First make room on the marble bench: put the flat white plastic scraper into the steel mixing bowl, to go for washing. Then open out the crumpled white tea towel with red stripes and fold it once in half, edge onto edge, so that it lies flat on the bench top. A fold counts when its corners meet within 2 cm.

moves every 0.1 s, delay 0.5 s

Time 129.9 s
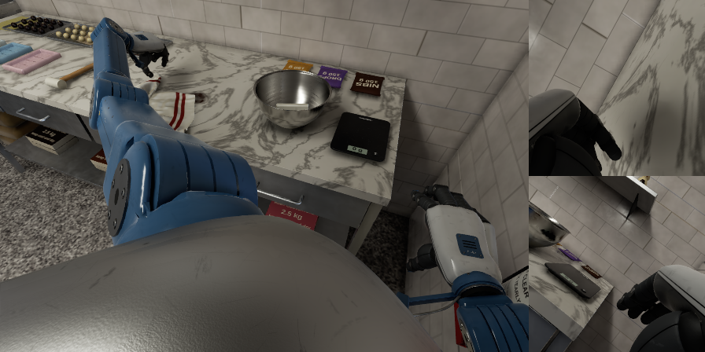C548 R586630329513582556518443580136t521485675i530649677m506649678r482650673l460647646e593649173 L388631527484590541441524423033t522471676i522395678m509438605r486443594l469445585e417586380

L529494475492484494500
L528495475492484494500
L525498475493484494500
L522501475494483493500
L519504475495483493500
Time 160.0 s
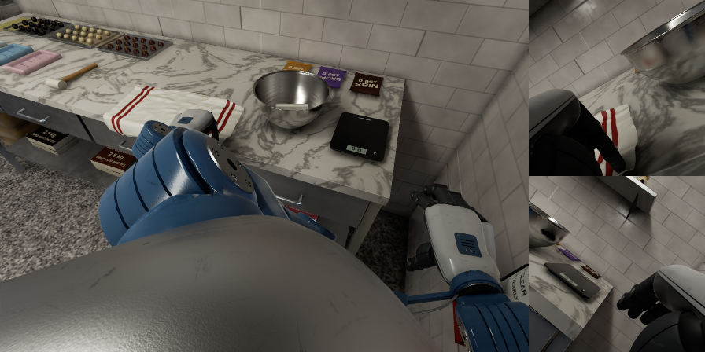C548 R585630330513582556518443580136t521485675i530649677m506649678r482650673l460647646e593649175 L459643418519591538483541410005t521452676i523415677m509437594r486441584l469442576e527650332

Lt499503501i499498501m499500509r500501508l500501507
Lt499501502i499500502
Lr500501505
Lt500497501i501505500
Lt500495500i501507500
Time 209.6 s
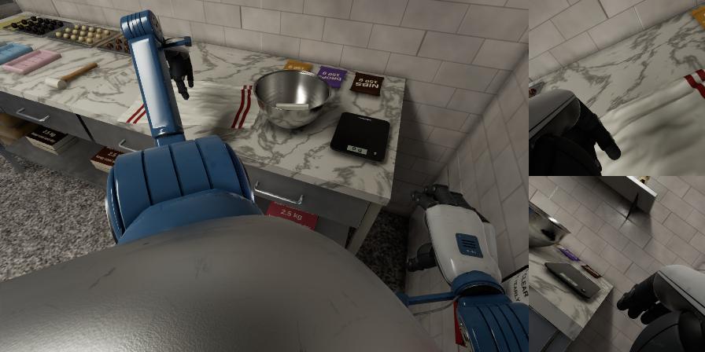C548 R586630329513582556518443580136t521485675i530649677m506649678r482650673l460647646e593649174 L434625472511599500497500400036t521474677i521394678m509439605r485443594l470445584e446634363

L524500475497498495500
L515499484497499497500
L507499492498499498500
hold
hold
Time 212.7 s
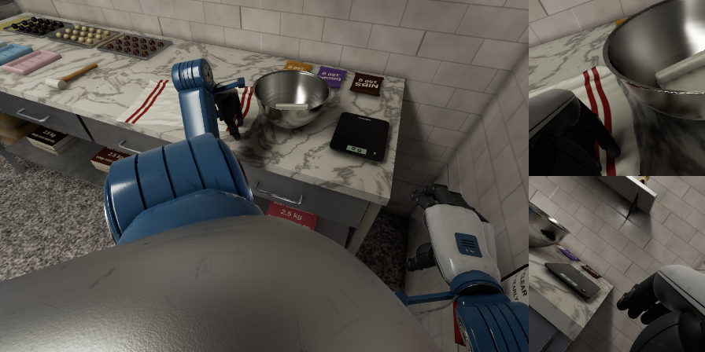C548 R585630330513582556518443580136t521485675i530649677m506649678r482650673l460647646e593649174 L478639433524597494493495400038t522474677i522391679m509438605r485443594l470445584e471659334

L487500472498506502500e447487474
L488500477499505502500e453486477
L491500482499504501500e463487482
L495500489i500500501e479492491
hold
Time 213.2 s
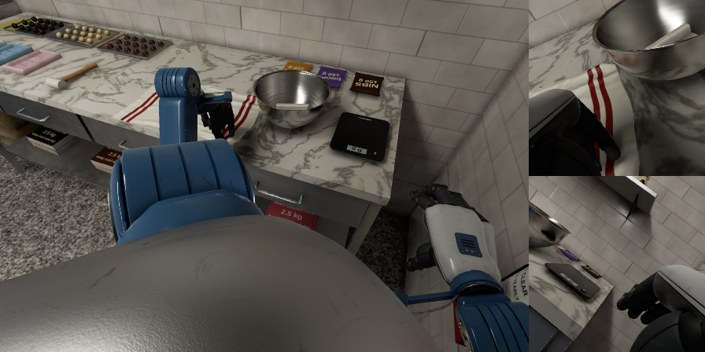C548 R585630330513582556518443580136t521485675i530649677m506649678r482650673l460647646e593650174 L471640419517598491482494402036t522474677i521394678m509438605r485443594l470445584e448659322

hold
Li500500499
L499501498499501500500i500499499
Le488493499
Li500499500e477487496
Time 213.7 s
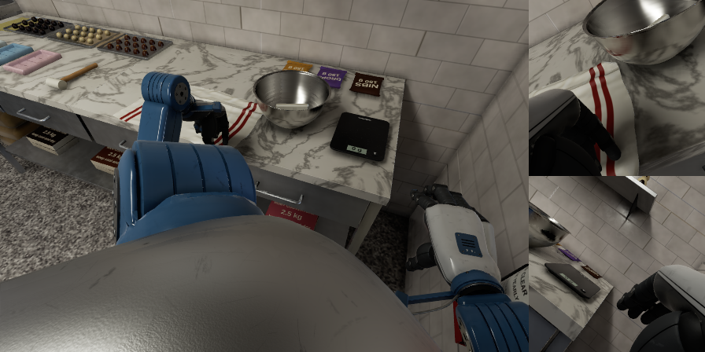C548 R586630330513582556518443580136t521485675i530649677m506649678r482650673l460647646e593649175 L467640411513599490475494403036t521474677i521395678m509438605r485443594l470445584e427653311

Le473484495
Li500499501e473484496
Le473483496
Le474482496
Le474480496
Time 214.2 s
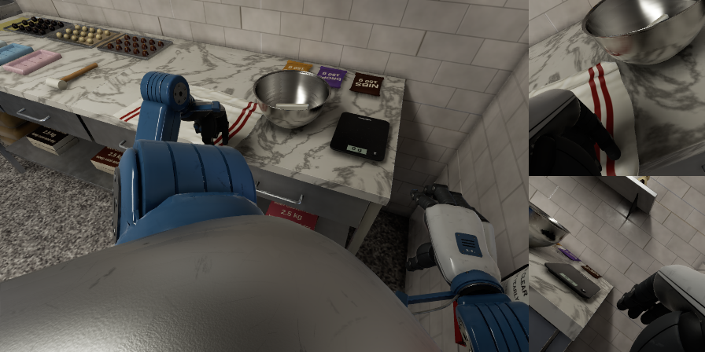C548 R585630330513582556518443580136t521485675i530649677m506649678r482650673l460647646e593649174 L466640410513599489475493404036t521474677i521395677m509438605r485443594l470445584e424652311

Le475480496
Li500498500e476479497
Le476478497
Le477477498
Le478476499
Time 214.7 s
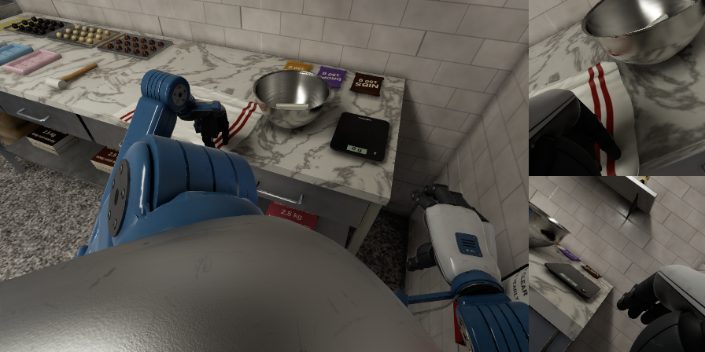C548 R586630330513582556518443580136t521485675i530649677m506649678r482650673l460647646e593649175 L467640411513599489475493404036t522474677i521395678m509438605r485443594l470445584e410643309

Le478475499
Le479475500
Le480474500
Le481473501
L499500498i499498500e482473501
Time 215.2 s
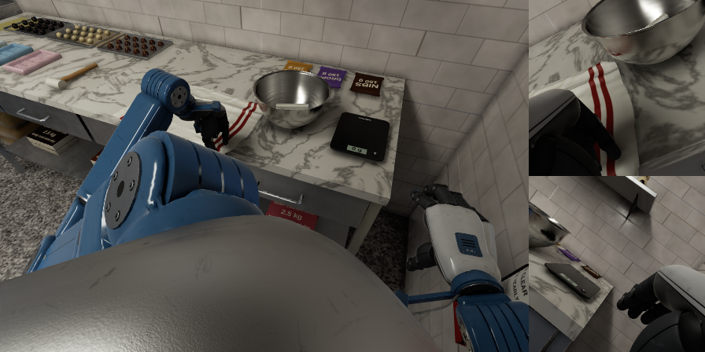C548 R586630330513582556518443580136t521485675i530649677m506649678r482650673l460647646e593649175 L467640411513599489474493404036t522474677i522394678m509438605r485443594l470445584e397631307

Lt500498500i499500500e484475500
L500502497505499498500t500495500i500504500e493491486
L500504496511498497500t500492500i500508500
L499505495515497496500t499490500i500511500
L499505495516497495500t500497500i500502500
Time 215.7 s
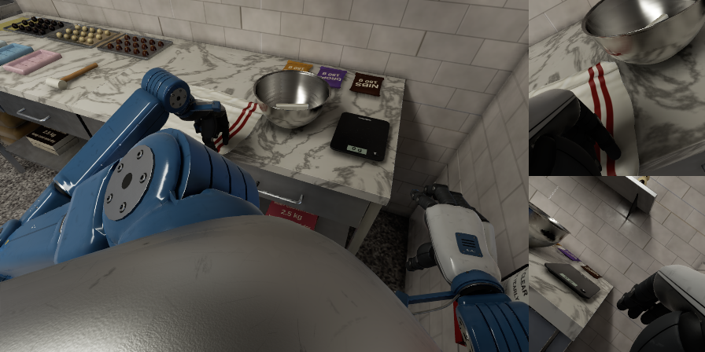C548 R586630330513582556518443580136t521485675i530649677m506649678r482650673l460647646e593649175 L467640411513599489474493404036t522474677i522394678m509438605r485443594l470445584e385617306

L500505495515498495500t500501500i500501500
L500505496515498496500t500499500i500502500
L500505497516498496500t500499500i500501500
L500504497516498495500t500494499i500505499m500500498r500500498l501500499
L499504496515497495500t500498500i500502500m499500501r501500500l501500500
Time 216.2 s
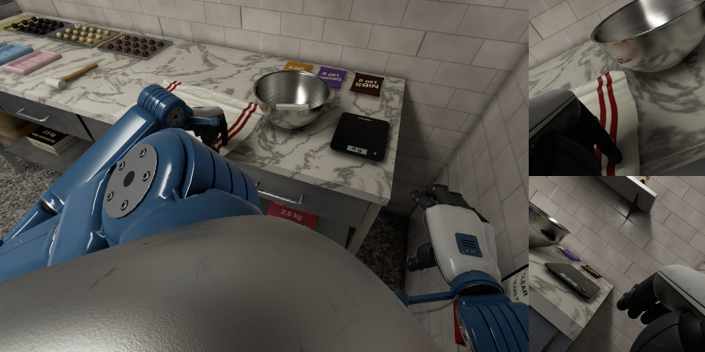C548 R586630330513582556518443580136t521485675i530649677m506649678r482650673l460647646e593649174 L467641411518598506477510403022t521464677i521402678m509439605r485443594l470445584e383617295

L499504496515497495500t500498500m499500501e523513459
L500504497516497495500t500495499i500505499m500500499r500500498l500500499e516504463
L500505497516497495500t500499500i500502500m500499500r499500500l500500501e514502467
L500505497516498495500t500498500i500502500l500499500e517504470
L500505497515498496500t500495499i500505499m500500498r500499498l500499498e518505474
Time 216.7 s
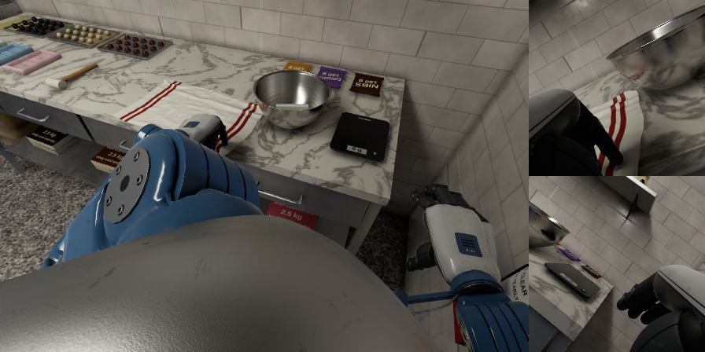C548 R586630330513582556518443580136t521485675i530649677m506649678r482650673l460647646e593649175 L467644411525591533483538409019t521462676i522405678m509439604r486443593l470445584e395630271

L500503498510498497500t501492498i501509498m500500495r500500496l501499496
Lt500495499i500505499r500500496
Lt500500501i500501500m500500495r500500496l501499497
Lt499503501m500500496r500499496l500499497
Li500499501m500500496l500500497
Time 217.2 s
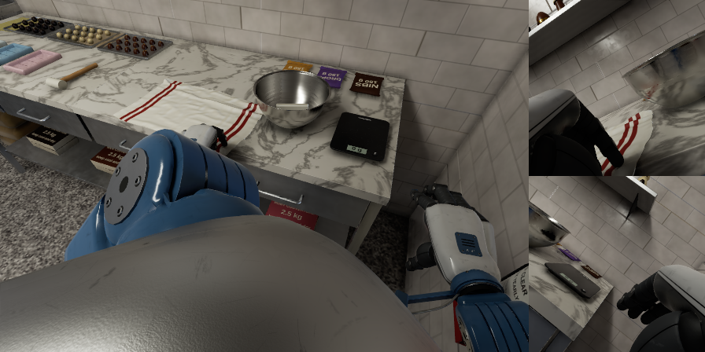C548 R586630330513582556518443580136t521485675i530649677m506649678r482650673l460647646e593649175 L468645412529576559491563423015t522459676i522407678m509438604r486443593l470444584e405633252

Lm500500499r500499499l500500499
Lm500500502r500499501l501501501
Li499500500m500500504r500500502l501501502
L499501498501500500500t500501501r500500502
L499503496503500501500t500505501i499497500m500500503r500500503l500500502
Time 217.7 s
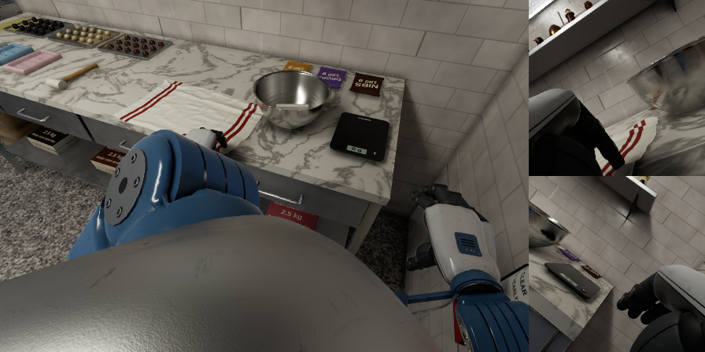C548 R586630330513582556518443580136t521485675i530649677m506649678r482650673l460647646e593649175 L468646412530571563493568427009t522455676i522411677m509438596r486442586l470442578e408635248

L500504495504500501500t500510501i500493500m500500503r500501504l500501503e504500493
L500505495504499501500t500511500i500492500m500500503r500502504l501502504e504500493
L500504496503499501500i500494500m499500503r500500503l500500503
L500502497503500500500m499500503r500500502l500500502
L500501498m500500503
L501500501e498500503
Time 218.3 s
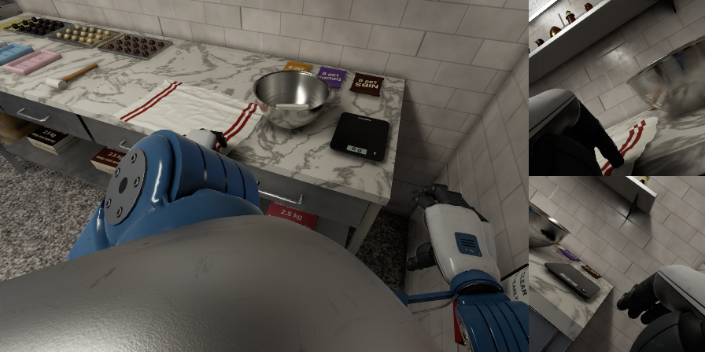C548 R586630330513582556518443580136t521485675i530649677m506649678r482650673l460647646e593649175 L468646411529570565493569428014t521457676i521407678m509438600r486442588l470444580e409635247

L501499504e496500507
L501499505e496501508
L501499503i499502499e498501506
L501499501e499501504
Li500503499
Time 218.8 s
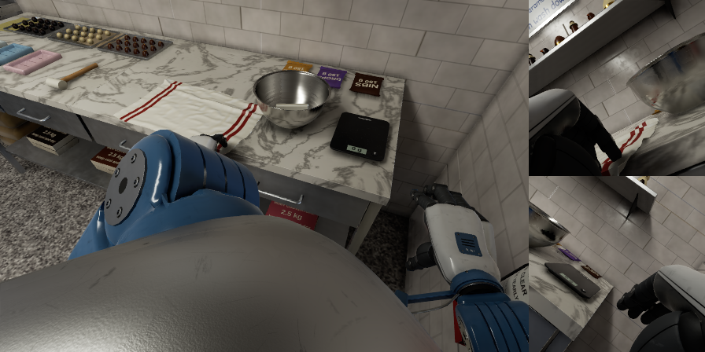C548 R586630330513582556518443580136t521485675i530649677m506649678r482650673l460647646e593649175 L468648410528567569492573432029t521468676i522397678m509438605r486443593l470445584e411635244

hold
Li500503500
hold
hold
Li500503500
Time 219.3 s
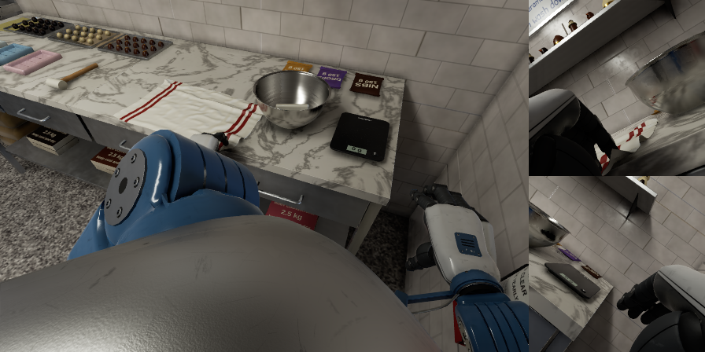C548 R586630330513582556518443580136t521485675i530649677m506649678r482650673l460647646e593649175 L469648412528567569492573432029t521468676i521397678m509438606r486443593l470445584e410635247

hold
Lt500499500i500502500
L499498500t500495500i500505500
L499497501498500501500t500492500i500508500e489494507
L499494501494502502500t500490500i500511500e470482517
L498493502490503503500t500499500i500505500e455469527
L498493502488504504500t500497499i501507498m500500499r500500499l501499499e451462534
L499493502488504504500t501493498i502511497m500500496r500500496l501499497e455460536
L500492502488504504500t501489498i502513497m500501495l501499496e459459538
L500492503488504504500t501494499i501508499m500500495r500500496l501500496e463458540
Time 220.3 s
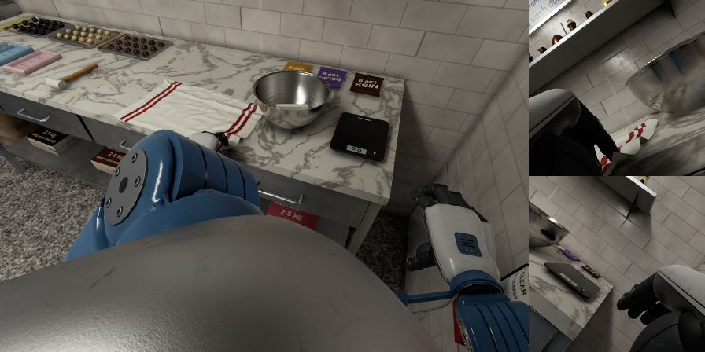C547 R586630330513582556518443580136t521485675i530649677m506649678r482650673l460647646e593649175 L469647413528568567492572431021t521462676i521401678m509438605r486443593l470445584e408634248

L499494504488504504500i500505499m500500495r500500496l500499496e469461540
L499494504488504504500t500498500i500505499m500500495r500500496e476467538
L499494503488504504500t500497499i500505499m500500496r499499496l500499497e483474534
L500495502489504504500t500496499i501505499m500500496r499499496l500499497e490484529
L500497500493502503500i500503500m500500496r500499496l500499497e496494517
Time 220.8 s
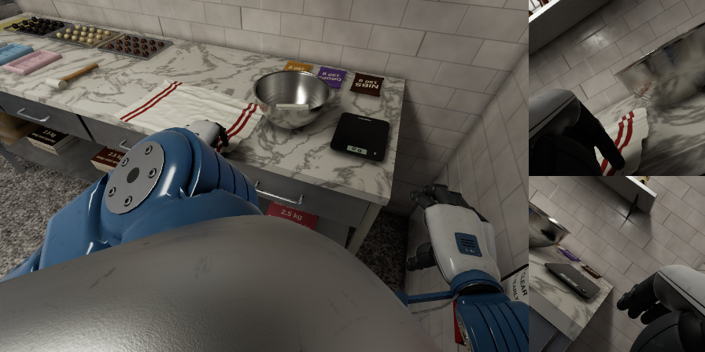C548 R586630330513582556518443580136t521485675i530649677m506649678r482650673l460647646e593649175 L468645413527583549482555418004t522451675i523412676m509439601r486443590l470444581e385615265

Lt499502501i499498501m500499497r500498498
Lt499502501i499499501m499499500r500498500l501500500
Lt500500501m499499502r499499502l501501502
Lt500498500i500502500r499499501l500500501
Lt500496499i500504499m500499499r500499499l500499499
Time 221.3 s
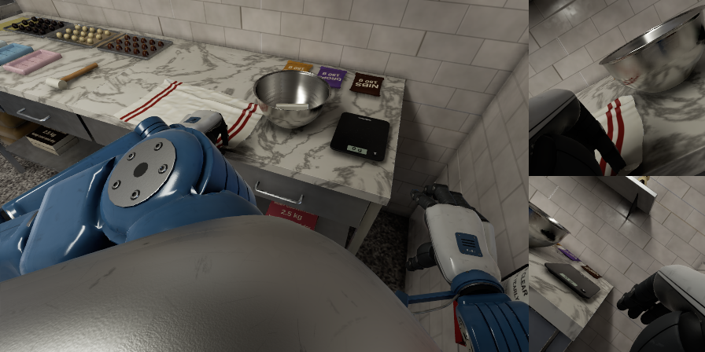C548 R586630330513582556518443580136t521485675i530649677m506649678r482650673l460647646e593649175 L468643414524593529473535410000t522448674i523418676m510438594r486443583l469442575e374599283

L499498498t500495499i501506499e502504498
L499497497e504508496
L499496497t500500501i500501500m500500502r500500501l501501501e505511496
L499496498t500499500i500501500m500501503r500501502l501501502e505510497
Lt500498500i500502500e503506498
Lt500496499i500504499
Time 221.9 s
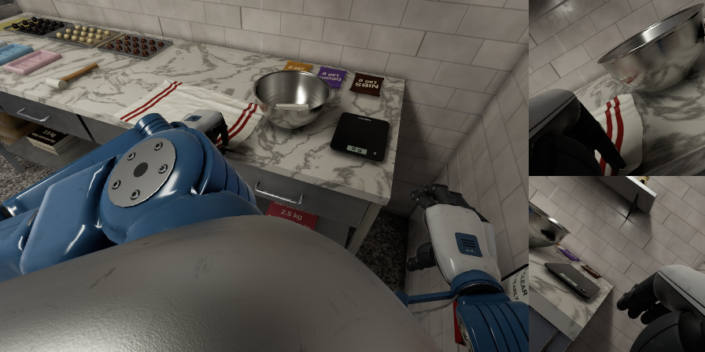C548 R586630330513582556518443580136t521485675i530649677m506649678r482650673l460647646e593649175 L468643414523593528472534410000t522448675i523417677m509437593r486440583l469442575e373599284

L499499498t500496499i500505499
Lt500495499i501505499m500499499r499499499l500500499
Lt500494498i501506498m500499498r499499498
Lt500492498i501507498m500499498l500499498
Lt500491497i501509497m500500498r500499498
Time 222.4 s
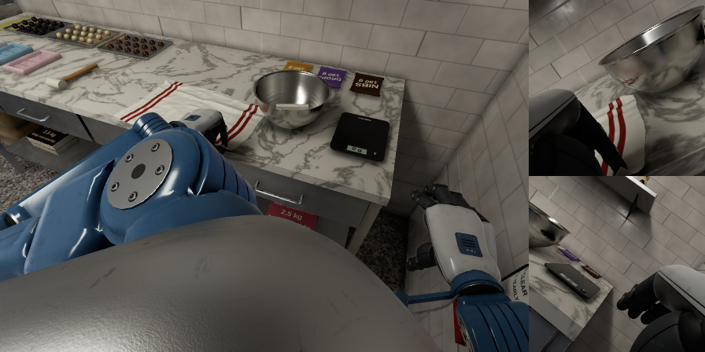C548 R586630330513582556518443580136t521485675i530649677m506649678r482650673l460647646e593649175 L468642413523593528473534410000t522445675i523421676m509438594r486441584l470442576e376603282

Lt501491497m500500498r500499498l500499498
Lt501490497i502510497m500500498r500499498e501503501
Lm500499498r500499498e506513498
Ll501500499e513523496
Lt500489496i501510496m500500499e516527495
Le517528496
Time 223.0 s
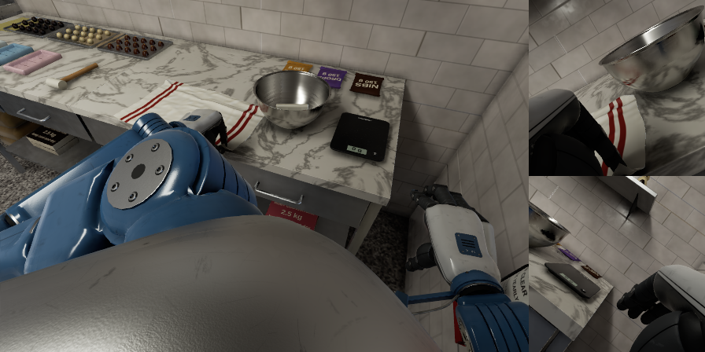C548 R586630330513582556518443580136t521485675i530649677m506649678r482650673l460647646e593649175 L468642413523593528473534410000t522443675i523423677m509437592r486440582l469441574e376603281

Le519528496
Le520528497
Le521528497
Le522528498
Le523527499
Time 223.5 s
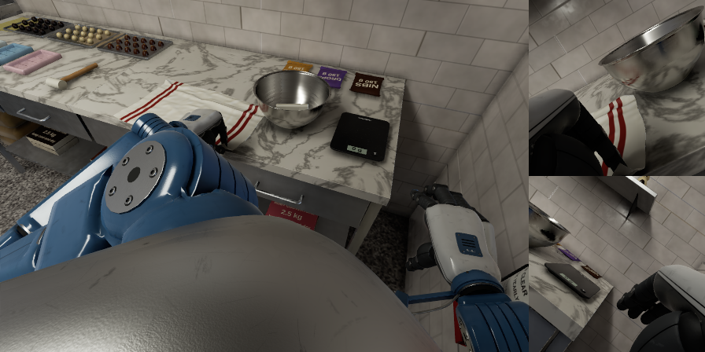C548 R586630330513582556518443580136t521485675i530649677m506649678r482650673l460647646e593649175 L468641413523593528473534410000t522444675i523424677m509436590r486439580l469441572e380611279

Le524527500
Le526527501
Le527526502
Le527525503
Le528524504
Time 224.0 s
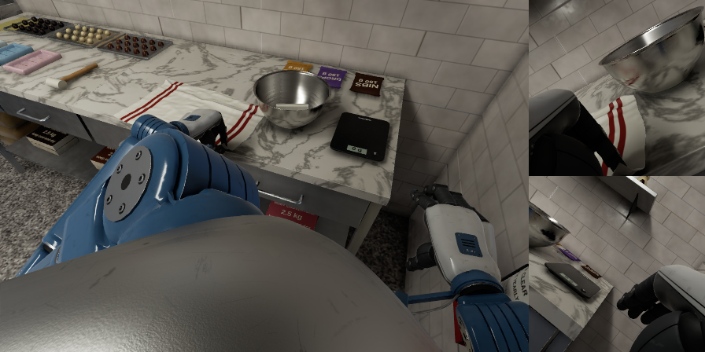C548 R586630330513582556518443580136t521485675i530649677m506649678r482650673l460647646e593649175 L468641413523593528473534410000t522443675i523423677m509436589r486439580l469441572e391626277

L500499499e529523505
Le529522506
Le530521507
Le531520508
Le531518508
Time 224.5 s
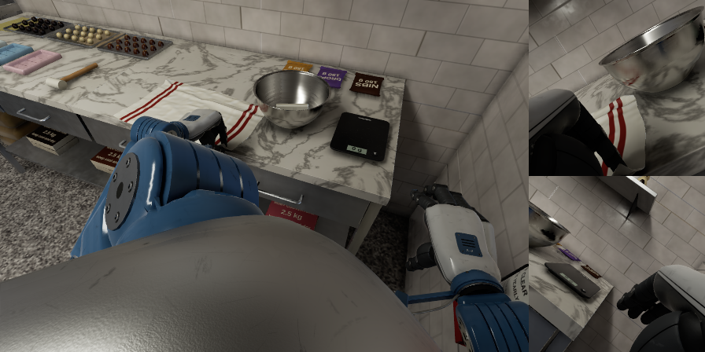C548 R586630330513582556518443580136t521485675i530649677m506649678r482650673l460647646e593649175 L467641413523593528473534410000t522443675i523423677m509436589r486439580l469441572e405640276

Le532518509
Le532517511
Le532515512
Le533514512
Le533513513
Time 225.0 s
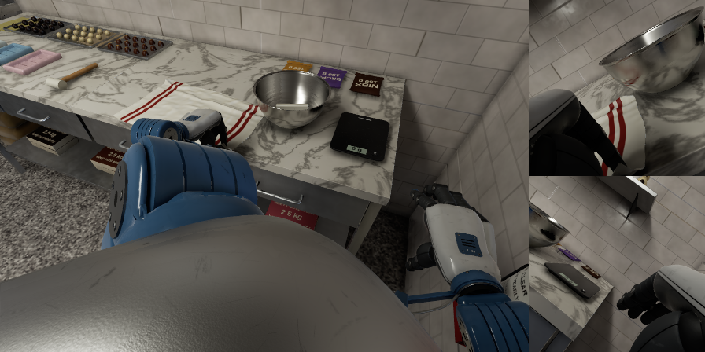C548 R586630330513582556518443580136t521485675i530649677m506649678r482650673l460647646e593649175 L467641413524593528473534410000t522443675i523423677m509436589r486439580l469441572e421652278

Le533511514
Le533510515
Le533509515
Le533508516
Le533506517
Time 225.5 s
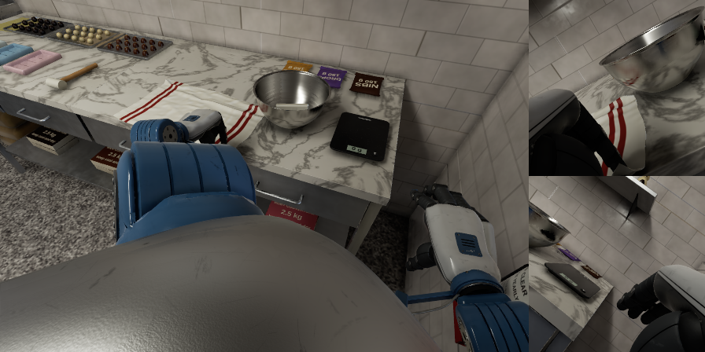C548 R586630330513582556518443580136t521485675i530649677m506649678r482650673l460647646e593649175 L467641413524593529473534410000t522443675i523423677m509436589r486439580l469441572e439661282

L500499499e533504517
Le533503518
Le532502519
Le531501519
Le531499520
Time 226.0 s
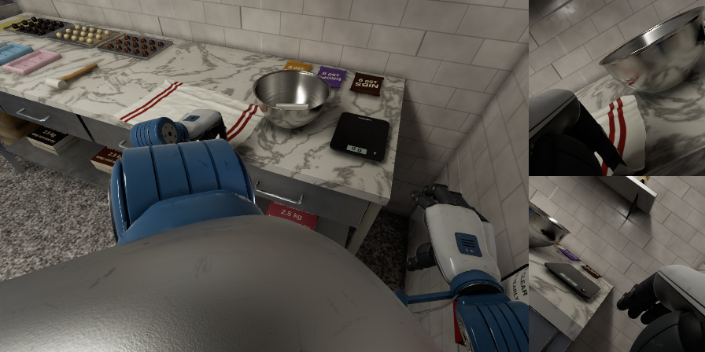C548 R585630330513582556518443580136t521485675i530649677m506649678r482650673l460647646e593649175 L467641413524593529473535410000t522443675i523423677m509436589r486439580l469441572e458667289

Le531498520
Le531497520
Le530495521
Le530494521
Le529493521
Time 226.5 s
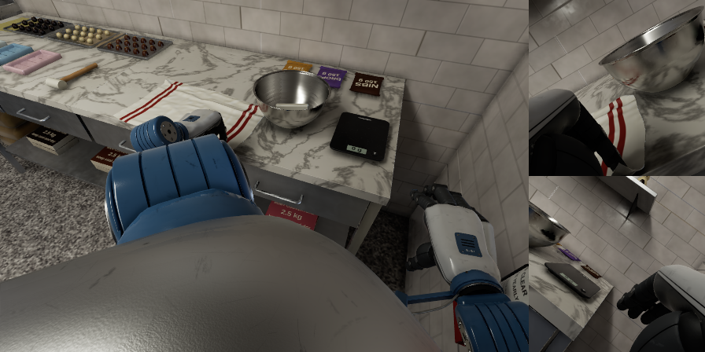C548 R585630330513582556518443580136t521485675i530649677m506649678r482650673l460647646e593649175 L467641413524593529473535410000t522443675i523423677m509436589r486439580l469441572e476668297

L500499499499501501500e528492521
Le527491521
Le527490521
Le527489521
Lt500492498i501507498e526488521
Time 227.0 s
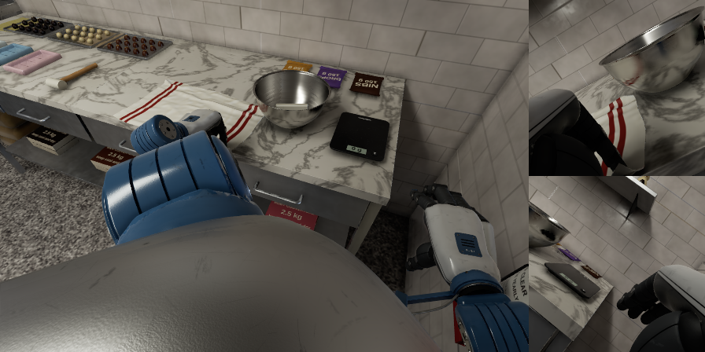C548 R585630330513582556518443580136t521485675i530649677m506649678r482650673l460647646e593649175 L467641413524593529473535410000t522443675i523423677m509436589r486439580l469441572e493667307

Lt500491497i501508497m500500501r500500501l500500501e525487521
Lt500495499i501505499e524486521
Lt500498499i500502499m500501504r500501503l501501503e523485520
L499489501500499500500m500501505r500501504l501502503e518485522
L498469505501496499500t500497499i500503499m500501505r500501504l501502503e508486528
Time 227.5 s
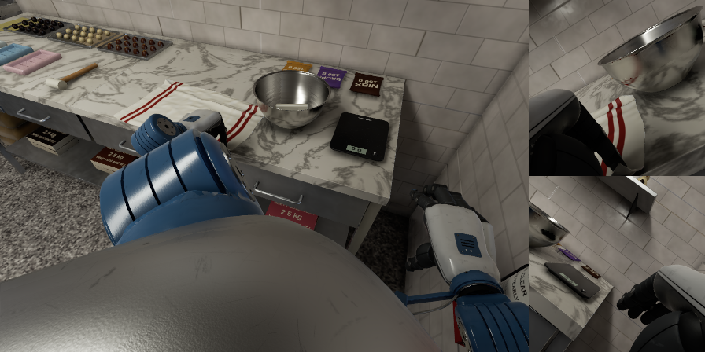C548 R585630330513582556518443580136t521485675i530649677m506649678r482650673l460647646e593650175 L467642413523593528472534410000t522443675i523423677m509436589r486439580l469441572e508661318

L496454509502492499500t500496499i501504499l501501502e501486531
L494451511502489499500t500495499i501505499e499486530
L491453512503487499500t500494498i501506498m500500499r500500499l501499500e500486527
L489457513503485500500t501493498i501507498m500500498l500499499e502487522
L487461513503484500500t500492498i501508497m500500498r499500498l500499498e503487518
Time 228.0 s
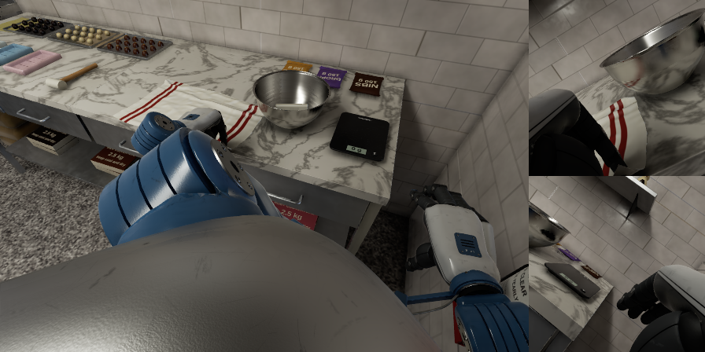C548 R585630330513582556518443580136t521485675i530649677m506649678r482650673l460647646e592649174 L467639414524593529474535410000t522444675i523423677m509437594r486440584l469442576e521653329

L485465512503483500500t500491497i501509497m500500498r499499498e503489514
L482468513503482501500t501490497i502510497m500500497r500499498l500500498e503490513
L480470514502481501500t501489496i502511496m500499497r500499498l501499498
L478471514501481501500t501488496i502512495m500499497r500499498
L476473515501481501500t501487496r500499498l500499499
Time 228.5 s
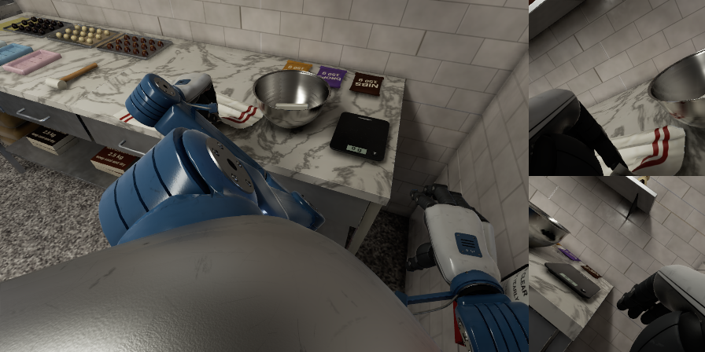C548 R585630330513582556518443580136t521485675i530649677m506649678r482650673l460647646e593649174 L462614421517591538496539408000t522444675i523423677m509437595r486441584l469442576e521645346

L474476516501481502500m500500498l500500499
L473479516500482503500r500499498l500500499
L471481516500482503500
L470483516500481503500
L469486516500481503500
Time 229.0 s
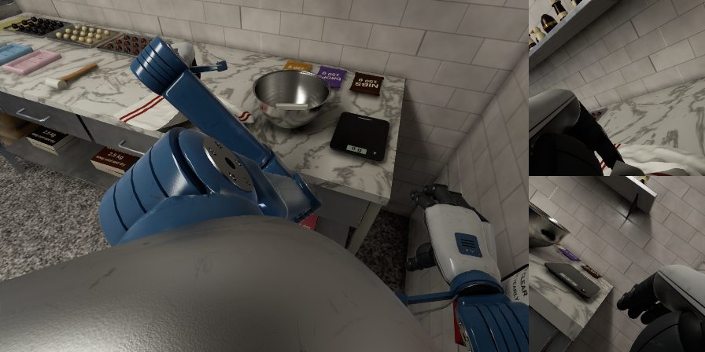C548 R585630330513582556518443580136t521485675i530649677m506649678r482650673l460647646e593649174 L451598429503590543527540413000t522443675i523423677m510436591r486439581l469441574e520639356

L467489516500481503500
L466492516500481503500
L466496516499482502500
L466498516498482501500e487493511
L465501516497482500500
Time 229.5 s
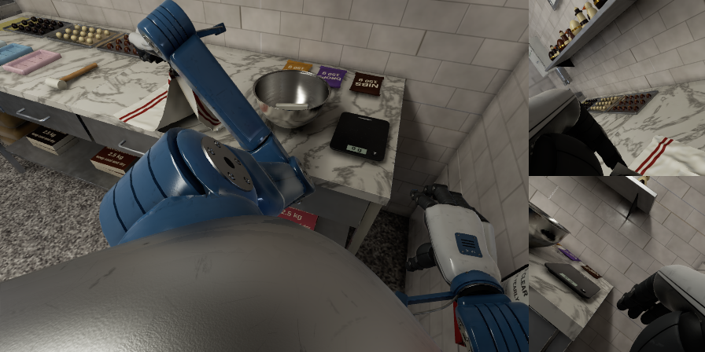C548 R585630329513582556518443580136t521485675i530649677m506649678r482650673l460647646e593649174 L434588438487591539555540426000t521442675i523423677m510436589r486439579l469441572e516632365

L465503515496482499500
L466505514496483497500
L468507514496484495500
L469509513495485493500
L469511511495485492500
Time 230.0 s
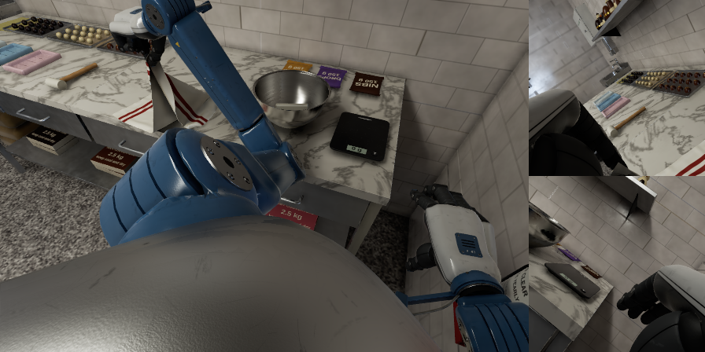C548 R585630329513582556518443580136t521485675i530649677m506649678r482650673l460647646e593649174 L415585447474592529576538448000t521443676i523423677m510436589r486439579l469441572e510626373

L470513510496485491500e478477518
L471516510497485491500e477478516
L472517509497485491500e477478515
L473519508498486490500
L474520507499486490500
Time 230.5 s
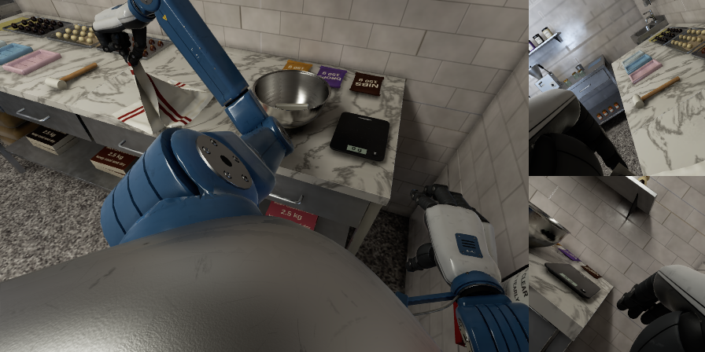C548 R585630329513582556518443580136t521485675i530649677m506649678r482650673l460647646e593649174 L398589453478597513592525471000t521443676i523423677m510436589r486439579l469441572e502615384

L475521506499485490500
L477522504500485490500
L479522503501486491500
L481522503502486491500
L485519502502488492500i502512496
